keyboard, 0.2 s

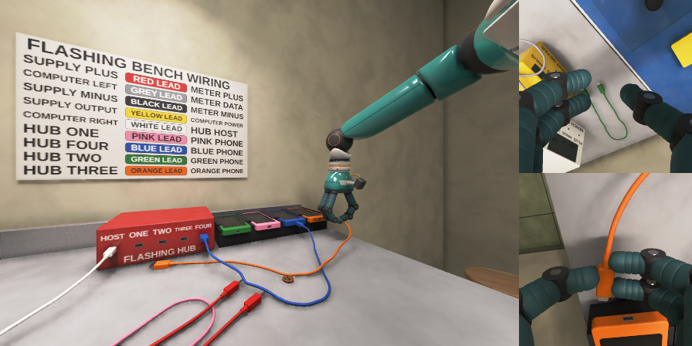R 230 143 499, 0 100 0, -94 0 -34, 7, tips 0 -13 129, 12 10 130, -12 11 130. L -475 -47 -231, -20 98 7, -32 0 -95, 24, tips 0 21 146, 12 -20 147, -12 -20 147. Base. Head -45 0. Camera 187, 0 0 100, 100 0 0

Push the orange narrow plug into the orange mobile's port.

R> a12 f6 w6 q7 x7 L> x1
